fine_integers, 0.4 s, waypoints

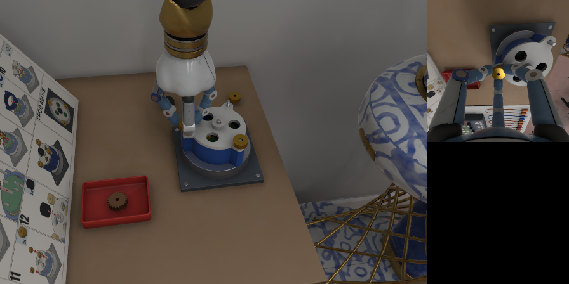R 521 -43 101, 1 1 -100, -86 52 0, 21, tips 0 -18 146, 17 10 146, -15 10 146. Base. Camera 568 404 565, -14 -64 -75, -99 16 5
52059,-4295,10056,-15410,27279,39,2081,0,-1818,14605,1693,966,14645,-1472,954,14646,0,0,0

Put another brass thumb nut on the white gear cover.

51927,-4351,9946,-24215,19921,-24,2685,0,-2183,14617,1929,1184,14654,-1744,1115,14662,0,-10,0
